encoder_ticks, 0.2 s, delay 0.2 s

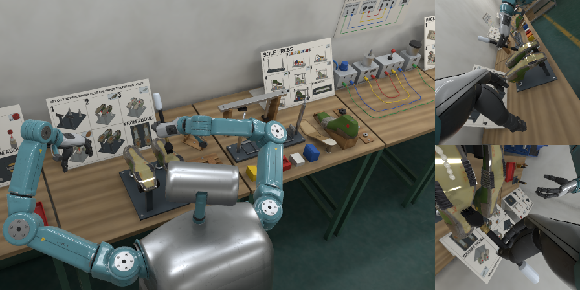R joints 118 37 -75 115 63 -67 -24, 579 -75 288, 86 -18 -48, 12 98 -16, 9, tips 15 33 124, 21 58 125, 4 57 126. L joints 118 53 -65 85 -66 94 157, 515 259 292, 0 0 -100, -42 91 0, 85, tips 15 3 125, 21 -97 125, 4 -97 125. Torso joints 204. Base. Camera -572 400 1433, 60 -38 -70, -45 -89 9
3387,2469,1197,3357,2764,1282,1774,9,15,33,124,21,58,125,4,57,126,3392,2652,1306,3011,1302,3118,3837,85,15,3,125,21,-97,125,4,-97,125,204,0,0,2048

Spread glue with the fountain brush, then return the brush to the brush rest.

3375,2467,1191,3355,2749,1290,1776,0,15,49,119,21,48,121,4,50,123,3392,2652,1306,3011,1302,3118,3837,85,15,3,125,21,-97,125,4,-98,125,204,0,0,2048
